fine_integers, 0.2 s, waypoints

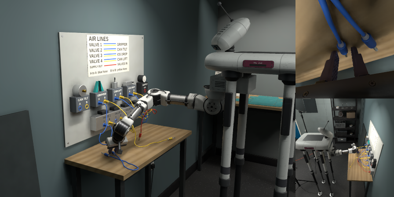R 718 328 878, 55 -33 -76, 51 86 -1, 25. Base. Camera -270 1587 1491, 50 -84 -19, -86 -51 0
71811,32835,87819,6428,23705,-2436,2539,0,0,0

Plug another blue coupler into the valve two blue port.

70405,33625,87419,6424,23700,-2457,39,21,5,-1
